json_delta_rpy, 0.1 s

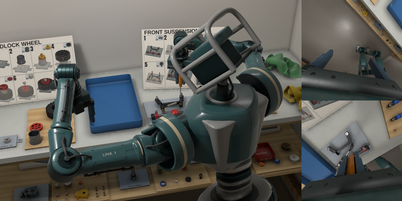R 487 -228 161, 0 0 -100, -78 -62 0, 20. L 339 372 308, 0 0 -100, 0 -100 0, 110. Base. Camera -733 849 1213, 65 -49 -58, -61 -79 -3

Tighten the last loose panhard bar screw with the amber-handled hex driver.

{"right": {"position": {"x": 1.0, "y": 0.4, "z": -0.4}, "rotation": {"roll": 0.0, "pitch": 0.0, "yaw": 12.1}, "grip": 0.14}}
